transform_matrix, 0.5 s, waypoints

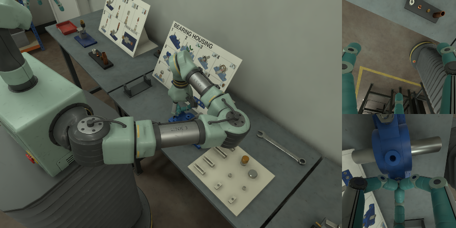R 437 -193 86, 0 0 -100, -63 77 0, 4, tips 0 -11 130, 10 4 131, -7 5 130. L 379 555 324, 0 0 -100, 65 -76 0, 142, tips 0 82 147, 71 -41 147, -71 -41 147. Base. Camera -93 -565 792, 52 41 -75, 62 -78 0
right matrix: -0.773 -0.635 0.004 0.437 -0.635 0.773 0.000 -0.193 -0.004 -0.003 -1.000 0.086; gripper: 0.004; thumb: 0.000 -0.011 0.130; index: 0.010 0.004 0.131; middle: -0.007 0.005 0.130
left matrix: 0.760 0.650 -0.001 0.379 0.650 -0.760 -0.003 0.555 -0.003 0.002 -1.000 0.324; gripper: 0.142; thumb: 0.000 0.082 0.147; index: 0.071 -0.041 0.147; middle: -0.071 -0.041 0.147
base: 0.000 0.000 0.000

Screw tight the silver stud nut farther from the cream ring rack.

right matrix: -0.603 -0.798 0.001 0.437 -0.798 0.603 -0.001 -0.193 0.000 -0.001 -1.000 0.090; gripper: 0.020; thumb: 0.000 -0.018 0.131; index: 0.017 0.009 0.132; middle: -0.016 0.009 0.131
left matrix: 0.760 0.650 -0.001 0.379 0.650 -0.760 -0.003 0.555 -0.003 0.001 -1.000 0.325
